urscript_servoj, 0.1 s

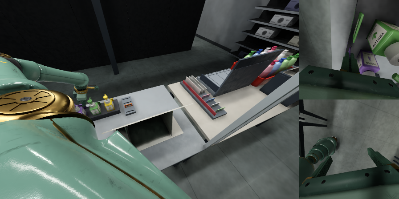R joints 108 13 68 106 23 131 8, 200 -583 439, 0 0 -100, 0 -100 0, 110. L joints 72 98 -114 83 103 -70 -21, 151 688 87, -29 16 -94, -50 -87 0, 3. Torso joints 404. Base. Head 39 49. Camera 105 50 639, 51 42 -75, 63 -77 0
servoj([1.8922, 0.2271, 1.1793, 1.8499, 0.4079, 2.2802, 0.1475]) # right
rq_move(0) # right
servoj([1.2592, 1.7188, -1.9823, 1.4553, 1.8028, -1.2210, -0.3599]) # left
rq_move(248) # left
set_torso([0.404])
set_base([0.000, 0.000, 0.0000])
set_head([0.6862, 0.8507])

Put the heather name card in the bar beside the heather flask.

servoj([1.2552, 1.7151, -1.9863, 1.4533, 1.8024, -1.2126, -0.3606]) # left
rq_move(255) # left
set_base([0.000, 0.000, 0.0003])
set_head([0.6845, 0.8498])
